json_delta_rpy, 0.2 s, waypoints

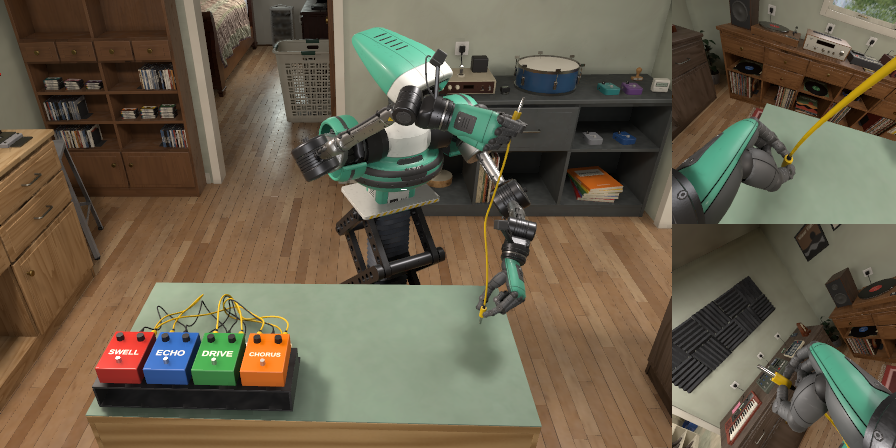R 618 -72 579, -1 97 -26, 100 1 0, 3, tips 18 34 106, 18 58 107, 6 45 62, -10 43 56, -22 42 51. L 627 -95 116, -10 -72 -68, -99 0 14, 3, tips 15 -34 124, 16 -58 125, 7 -44 65, -9 -41 58, -21 -41 53. Base. Camera 1419 -800 992, -79 32 -53, 40 92 -3

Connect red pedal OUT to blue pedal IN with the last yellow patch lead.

{"right": {"position": {"x": -37.2, "y": -7.5, "z": -33.9}, "grip": 0.01, "thumb": {"thumb_x": 1.1, "thumb_y": 7.1, "thumb_z": -3.0}, "index": {"index_x": 1.2, "index_y": -6.3, "index_z": -3.5}, "middle": {"middle_x": 0.0, "middle_y": 0.0, "middle_z": -0.1}, "ring": {"ring_x": -0.1, "ring_y": 0.2, "ring_z": -0.1}, "little": {"little_x": 0.7, "little_y": -1.0, "little_z": -0.1}}, "left": {"position": {"x": -1.4, "y": 3.2, "z": 3.7}, "rotation": {"roll": 1.2, "pitch": -0.2, "yaw": -1.0}, "grip": 0.00, "thumb": {"thumb_x": 0.9, "thumb_y": -6.6, "thumb_z": -1.6}, "index": {"index_x": 0.9, "index_y": 5.5, "index_z": -1.2}, "middle": {"middle_x": 0.0, "middle_y": -0.4, "middle_z": -0.2}, "ring": {"ring_x": -0.1, "ring_y": -0.2, "ring_z": -0.1}, "little": {"little_x": 0.4, "little_y": 0.4, "little_z": 0.2}}}
